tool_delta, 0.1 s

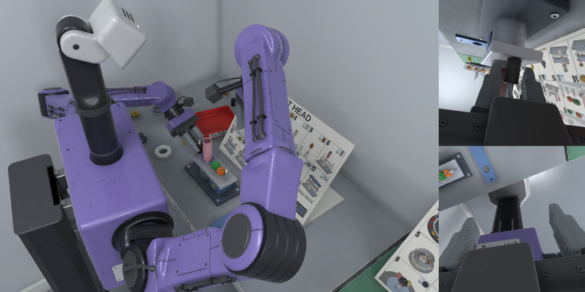R 73 570 610, 0 100 0, 41 0 -91, 94. L -65 913 937, 60 59 -55, 68 0 73, 29. Base. Camera 1014, 0 70 72, 100 0 0

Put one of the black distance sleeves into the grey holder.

R500500500 L500500500500500500504 B500500500
